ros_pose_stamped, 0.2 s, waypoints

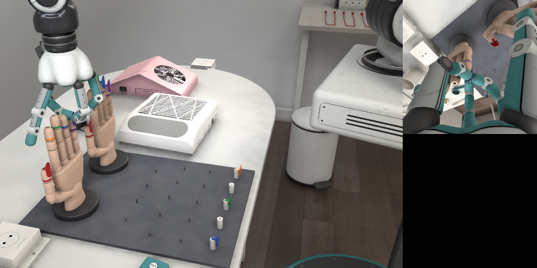R 588 402 209, 0 0 -100, -95 -33 0, 2, tips 0 -8 131, 102 -33 138, 6 7 133, -7 7 132, -103 -34 138. Camera -13 907 598, 44 -74 -50, -86 -51 -1
pose: {position: {x: 0.5876, y: 0.4021, z: 0.2093}, orientation: {x: 0.814, y: -0.581, z: -0.001, w: 0.001}}
gripper: {position: 0.0020}
thumb: {thumb_x: 0.0000, thumb_y: -0.0078, thumb_z: 0.1314}
index: {index_x: 0.1020, index_y: -0.0334, index_z: 0.1383}
middle: {middle_x: 0.0063, middle_y: 0.0072, middle_z: 0.1331}
ring: {ring_x: -0.0067, ring_y: 0.0071, ring_z: 0.1324}
little: {little_x: -0.1027, little_y: -0.0335, little_z: 0.1375}

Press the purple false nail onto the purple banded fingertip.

pose: {position: {x: 0.5872, y: 0.4019, z: 0.2083}, orientation: {x: 0.817, y: -0.577, z: -0.002, w: 0.003}}
gripper: {position: 0.0077}
thumb: {thumb_x: 0.0000, thumb_y: -0.0118, thumb_z: 0.1314}
index: {index_x: 0.1016, index_y: -0.0329, index_z: 0.1388}
middle: {middle_x: 0.0083, middle_y: 0.0102, middle_z: 0.1331}
ring: {ring_x: -0.0087, ring_y: 0.0100, ring_z: 0.1324}
little: {little_x: -0.1021, little_y: -0.0335, little_z: 0.1377}
